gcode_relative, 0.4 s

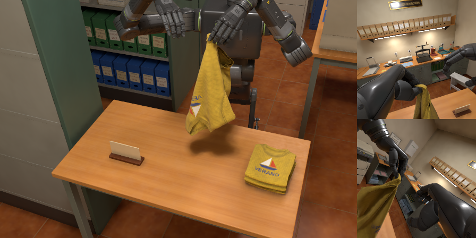R 478 -153 608, 34 25 -91, 74 52 42, 54, tips 15 12 124, 21 83 126, 4 78 126, -13 82 122, -29 82 110. L 497 -21 609, 21 -54 -82, -95 8 -29, 0, tips 16 -41 124, 22 -54 127, 4 -47 125, -12 -47 122, -28 -49 109. Base. Camera 1717 157 1260, -75 -20 -64, -22 98 -5

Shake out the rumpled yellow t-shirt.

T1 G91 G1 X0.0 Y0.0 Z0.0 A0.0 B0.0 C0.0 S57.5
T1 M100 (thumb) 0.3 1.4 -0.1
T1 M100 (middle) -0.3 2.3 0.3
T1 M100 (ring) 0.0 1.0 0.0
T2 G91 G1 X0.0 Y0.0 Z0.0 A0.0 B0.0 C0.0 S0.3
